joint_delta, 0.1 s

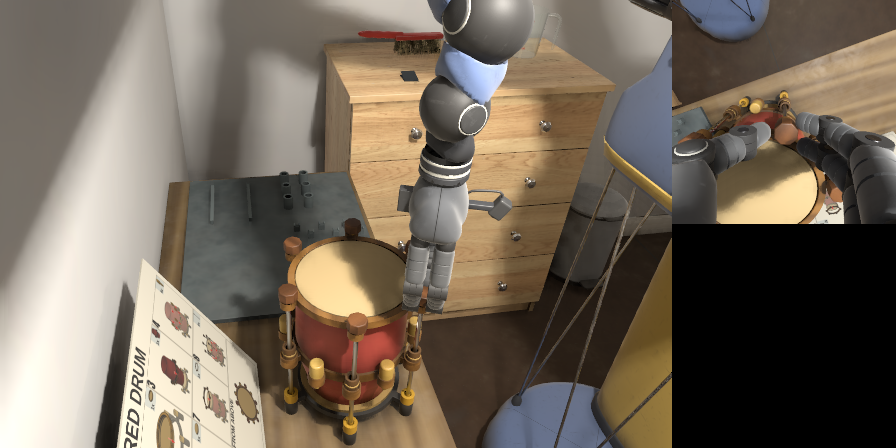R joints 111 6 -109 107 -67 14 125, 637 145 272, 1 1 -100, 42 91 1, 27, tips 0 -26 176, 15 21 177, -15 25 178. Torso joints 743. Base. Camera 889 672 782, -19 -79 -58, -98 21 3

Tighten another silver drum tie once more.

R500500500500500500500507t500498501i500507501m500501500 B500500500
